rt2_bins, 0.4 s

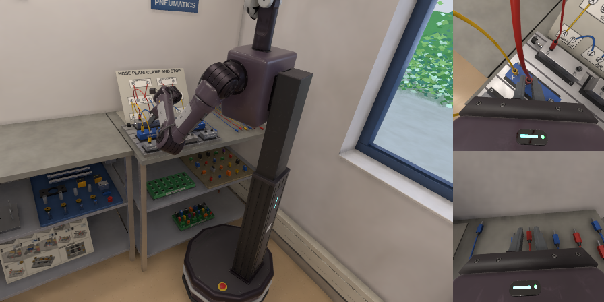R 651 -523 888, 77 -28 -58, -34 -94 0, 22. L 544 101 948, 55 15 -82, 26 -97 0, 12. Base. Camera -457 1032 1612, 43 -75 -51, -82 -56 14

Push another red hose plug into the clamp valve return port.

0 128 128 128 128 128 128 205 128 129 125 128 128 128 255 128 128 128
